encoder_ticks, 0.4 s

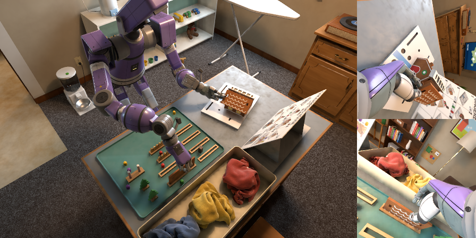R joints 107 26 -74 58 -123 61 -149, 727 -164 932, 0 0 -100, 100 6 0, 27, tips 15 26 125, 24 68 126, 6 68 126, -10 40 66. L joints 33 18 -17 124 146 88 13, 522 300 926, 95 31 5, 14 -56 81, 1, tips 14 -37 124, 24 -52 125, 6 -54 125, -10 -43 56. Torso joints 402. Base. Camera 1111 -478 1816, -52 40 -76, 61 79 -1
3268,2346,1208,2711,654,2742,353,27,15,26,125,24,68,126,6,68,126,-10,40,66,2421,2258,1858,3463,3708,3046,2192,1,14,-37,124,24,-52,125,6,-54,125,-10,-43,56,402,0,0,2048

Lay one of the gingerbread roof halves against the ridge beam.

3268,2346,1208,2711,654,2742,353,27,15,26,125,24,68,126,6,68,126,-10,41,65,2414,2262,1862,3460,3709,3038,2196,0,22,-68,109,19,-35,116,5,-41,119,-10,-42,56,402,0,0,2048
